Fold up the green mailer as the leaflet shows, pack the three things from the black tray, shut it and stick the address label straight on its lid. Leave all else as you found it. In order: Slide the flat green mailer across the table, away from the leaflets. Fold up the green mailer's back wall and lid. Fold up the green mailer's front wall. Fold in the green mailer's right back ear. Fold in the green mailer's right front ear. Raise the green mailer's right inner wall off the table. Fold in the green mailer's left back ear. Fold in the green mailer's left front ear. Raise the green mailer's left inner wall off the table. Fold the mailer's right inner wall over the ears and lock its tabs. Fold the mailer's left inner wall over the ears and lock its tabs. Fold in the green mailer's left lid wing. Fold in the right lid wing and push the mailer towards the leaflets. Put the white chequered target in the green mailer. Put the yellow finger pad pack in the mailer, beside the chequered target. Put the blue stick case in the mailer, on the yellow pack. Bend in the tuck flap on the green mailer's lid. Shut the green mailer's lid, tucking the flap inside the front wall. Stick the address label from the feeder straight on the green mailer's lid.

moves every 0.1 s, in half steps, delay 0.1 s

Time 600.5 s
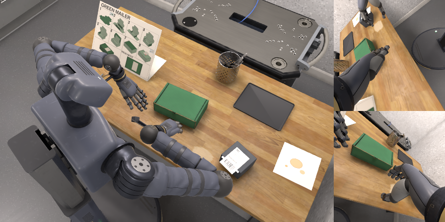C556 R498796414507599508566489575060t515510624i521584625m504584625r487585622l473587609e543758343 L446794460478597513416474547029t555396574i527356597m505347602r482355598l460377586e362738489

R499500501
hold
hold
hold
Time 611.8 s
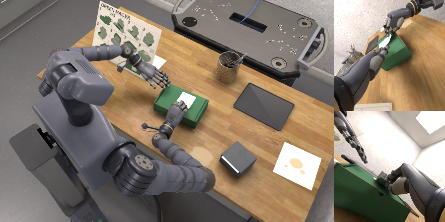C556 R512807458545552573523415547000t516542624i521554625m504554624r488549621l473552610e530773351 L477813496516598491412519545029t555396574i527356597m505347602r482355598l460377586e375753488

R500500500 L580512464
L572516468500502497500
L562522472498502496500
L553526477
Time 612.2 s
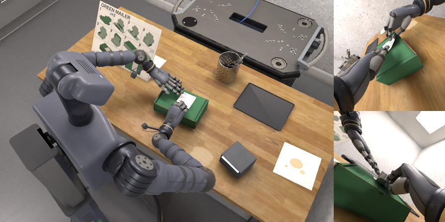C556 R512807458545553572523415548000t516542624i521554625m504554624r488549621l473552610e530773351 L494816488518598490414521546029t555396574i527356597m505347602r482355598l460377586e389759488

L539534484500500497500
L522544490
L507538495m500500501
L497526497i500503503m499501502
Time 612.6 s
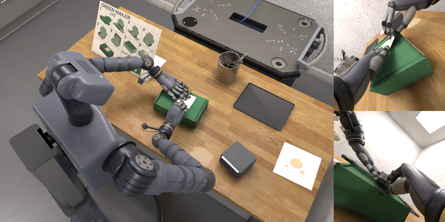C556 R512807458545553572523415548000t516542624i521554625m504554624r488549621l473552610e530773351 L502823485521597489415524546032t555396574i527354595m505344598r482354596l460377586e398765485

L497520497i500504504m499503504
Rt501509497m500497499 Li501504504r501503503
L497516497503502508500m500504506r501503504
Li501503504m500506507r501504505
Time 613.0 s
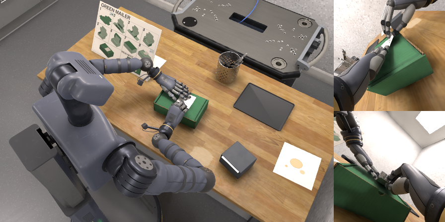C556 R512807458545552573523415547000t515542624i521553625m504554625r488549621l473552610e530773351 L502824485524596488415526546033t555396574i526354593m504342597r482353594l460377586e398766483

Rt500504498i500496498m500499499 L496516499i501505506m500506508
R500500503t501500500i501500500m500500499 L496520499i501506507m500507508
Rt500499500i500502500m500502500r500502500l500502500 L496522499i501505506m499507508r501505505
Rt500498500i500503500m500503500r500503500l500503500 L494522497m499508509r501505506
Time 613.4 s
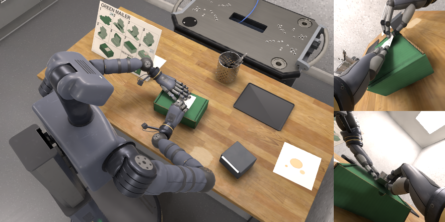C556 R512807459545552573523415547000t515541624i522554625m504554624r488549621l473552610e530773352 L502824485524596488415527546032t555396574i527354594m505343598r482353595l460377586e398766483

R500500503t500496500i499504500m500504500r500505500l500505500 L494522497i501505506m499509510r501506506
Rt500492500i500506500m500506500r500508500l500508500 Lm499510511r501506507
R500498503t501492500m500505501r500508500 Li501506507m499511511
Rt501493500i500504501m500504501r499508501l500506500 Li500506507m499511512r501506507
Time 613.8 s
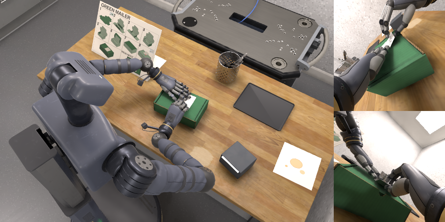C556 R512807459545552573523415547010t514534624i521559625m504559624r488556621l473559609e530773352 L502824485525596488416528546031t555396574i527355595m505344598r482354596l460377586e398767483

Rt501495500l499505500 Li500506507r501506507
Li501506507m499510511r501506507
Rt501499500r500501500 Lm499512512
R501502501496502504500t501500500r500501500 Li501506507m499512512
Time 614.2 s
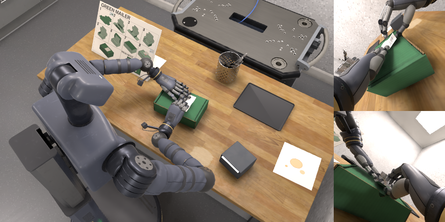C556 R512806459545552573523415547019t515529624i521562626m504562625r487562622l472565609e530773352 L502824485525596488416528546030t555396574i527356596m505345600r482355597l460377586e398767483

R503500500487502515500 Lm499512512
R506498500476502524500t501501500 Li500505505m499512512
R506498503470500524500e523476499
R506498505469500520500t500501500 Lm499512513
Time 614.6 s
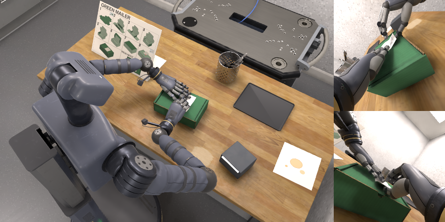C556 R513807459538566565533425557018t516529624i521562626m504562625r487563622l472565610e532772351 L502823485526596488416528546030t555396574i527357597m505346600r482355598l460377586e398767483

R506496505467500519500t500501500 Li500506506m499513513r502505505
R506496505467500519500
R505498507467500519500t499501500e520466523 Lr502505505
R505500507467500519500e519464527 Lm499513513r502505505
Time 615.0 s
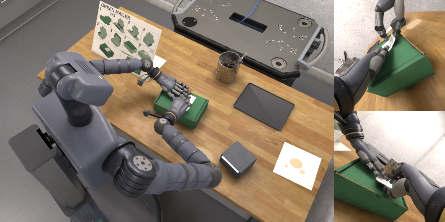C556 R513807459528584547542446572017t516531624i521562626m504562625r487563622l472565610e536766353 L502823485526596488416528546029t555396574i527357597m504346601r482356598l460377586e398767483

R505502507467500519500e516466527 Li501505505
R505504507469500520500e511468526 Lm499513513
R505504507470500519500 Li500504504
R503502503473500516500 Lm499514513
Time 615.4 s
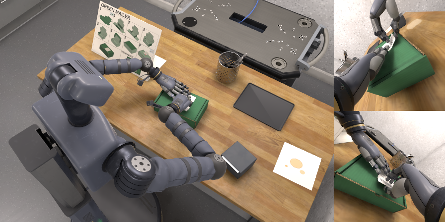C556 R513808459515596526548471583016t515531624i521562626m504562625r487563622l472565610e539759359 L502823485526596488416528546029t555396574i527357597m504346601r482356598l460377586e398767483

R500502497479500511500 Li500504505
R498502496488500508500
R499502499493500505500 Li500504505
Li500504504r503504505
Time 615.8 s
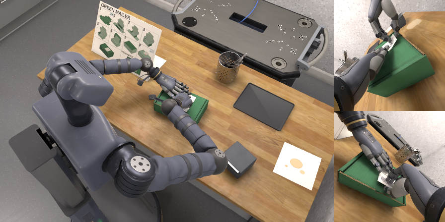C556 R512808458507599513550485586016t515531624i521562626m504562625r487563622l472565610e540755362 L502823485526596488416529546029t555396574i527357598m504346601r482356598l460377586e398767483

hold
Li501503503m499514514r503504504
L492526500i500504504m499515514
hold
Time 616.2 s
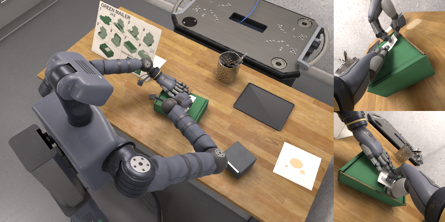C556 R512808458507599512550486586016t515531624i521562626m504562625r487563622l472565610e540755363 L502823485526596488416528546029t555396574i527357597m504346601r482355598l460377586e398767483

R504504504 Li500504504
hold
hold
hold
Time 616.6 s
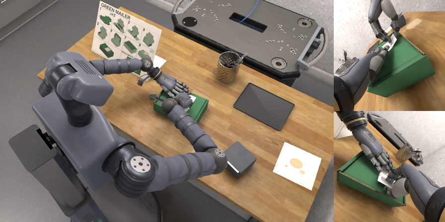C556 R512808458507599512550486586016t515531624i521562626m504562625r487563622l472565610e540755363 L502823485526596488416528546029t555396574i527357597m504346601r482356598l460377586e398767483

R502480486t500494500i500506500m500506500r500506500l500506500 Lm499516515r502504505
R505458464t500488500i500512500m500512500r500510500l501510500 L492522500i500503503
R522448431r500510500l500510500e538468440 L490496502r502504504
R540448401e546460407 L487472499r502503504
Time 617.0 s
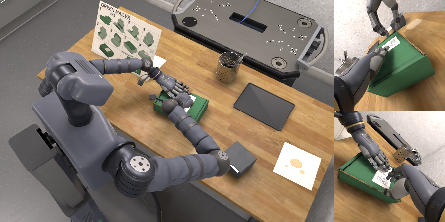C556 R513802453507599512550486586033t515523624i521571626m504571625r487570622l473573610e542753360 L502823485525596488416528546028t555396574i527358598m504347602r482356599l460377586e398767483

R558456402500502500500r500503500e541458392 L478470480i500500501
R567470413e528462391 L469478456i500497498m500512509r499498498
R566480417501500499500e516464389 L466492445i500497497m501507505r498498497
R562486413503502497500e508464386 L467504447m501502502r498497496
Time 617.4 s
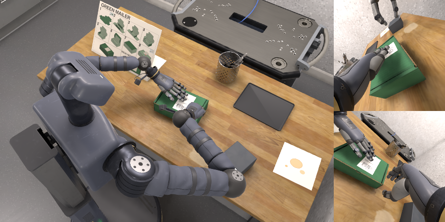C556 R526794433508599513550485585040t515519624i521574626m504574625r487575622l472576610e550745338 L497817479521597489415523547021t555396574i527357598m503362616r484358601l460377586e393763486

R559490410504502498500 L478522462m501499499
R556494408504502498500 L489538479i500501500m502497498
R556496405505502497500 L494544489m502498499
R556496405505504497500 L495542493i500501500m503501501
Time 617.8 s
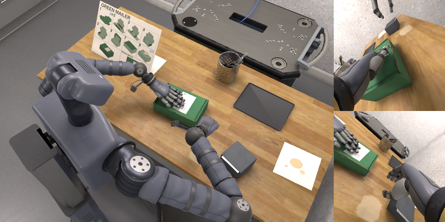C556 R538791413510598516551481584040t515519624i521574626m504574625r487575622l472576610e550737312 L494821472522597489415525546025t555396574i526360602m502351607r482355598l460377586e387763485

R556494405505504497500 L497532497i500496495m503501502
R556496408504502498500 L499522499i501497496m504503503
R556496408505502497500 L499492499i501498497m504503504
R552496412505504497500 L497458500i501499498m503508508e500468524
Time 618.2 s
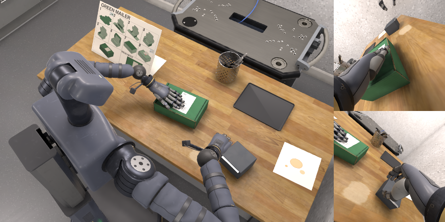C556 R550790392513597520552476582040t515519624i521574626m504574625r487575622l472576610e540727288 L493823472524596488415527546029t555396574i526357598m504346601r482354597l460377586e387765483

R531496444 L493436510505494507500i501499498m502508507
R509498481 L486426522503484503500i500500499m499499498
R500500500 L468436530499474501500m498494494
L452446535499466501500i500499499m498494494
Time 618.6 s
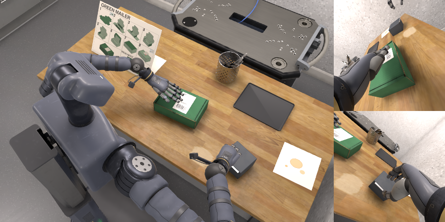C556 R556789382514597522553474581040t515519624i521574626m504574625r487575622l472576610e532720277 L491810475521597491411523539025t555396574i527360601m506351607r482355597l460377586e384758488

L441456533500458500500i500499499m499497497
L434460532500452497500i500496495
L431464532500450497500
L431466532499450499500
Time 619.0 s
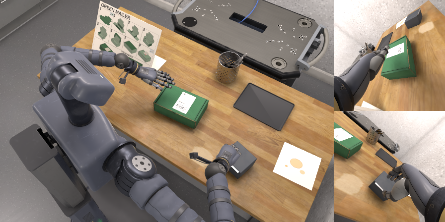C556 R556789382514597522553474581040t515519624i521574626m504574625r487575622l472576610e533720277 L478800483524597499403524508028t555396574i526359600m504346602r482355597l460377586e367747488

L431466535499450499500
L431466535499450499500
L431466535500450500500
L438468533500454500500
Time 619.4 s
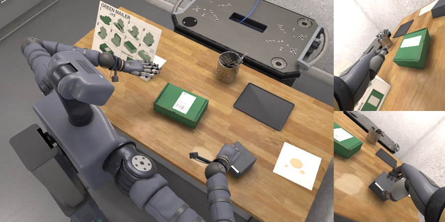C556 R556789383514597522553474581040t515519624i521574626m504574625r487575622l472576610e533720277 L462792491524597507407525472028t555396574i526359600m504346602r482355597l460377586e352734484

L463480520501472499500
L488494508500490500500
hold
hold
